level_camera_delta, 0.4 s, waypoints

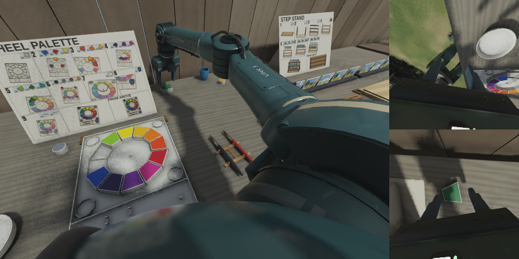R -136 329 653, -16 97 20, 77 0 64, 66. L -415 227 -86, 36 93 -12, 7 10 99, 58. Base. Head -39 46. Camera 383, 0 72 70, 100 0 0

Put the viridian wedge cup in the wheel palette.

R492530494500500500500 L500500500 B500500500 E501500
